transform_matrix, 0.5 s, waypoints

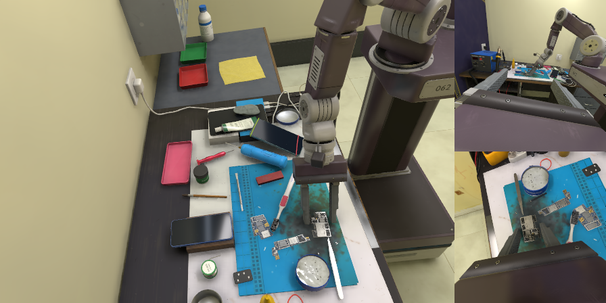R 370 -445 19, 50 -3 -86, -6 -100 0, 49. L 411 102 232, -3 -100 -7, -99 4 -11, 110. Camera 744 -611 699, -67 -4 -74, 6 99 -11
right matrix: 0.862 -0.058 0.504 0.370 -0.050 -0.998 -0.029 -0.445 0.505 0.000 -0.863 0.019; gripper: 0.049
left matrix: -0.109 -0.994 -0.033 0.411 -0.067 0.040 -0.997 0.102 0.992 -0.106 -0.071 0.232; gripper: 0.110

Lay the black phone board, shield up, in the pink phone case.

right matrix: 0.864 -0.068 0.499 0.370 -0.058 -0.998 -0.035 -0.445 0.501 0.001 -0.866 0.021; gripper: 0.036
left matrix: -0.109 -0.993 -0.032 0.411 -0.067 0.040 -0.997 0.102 0.992 -0.107 -0.071 0.233
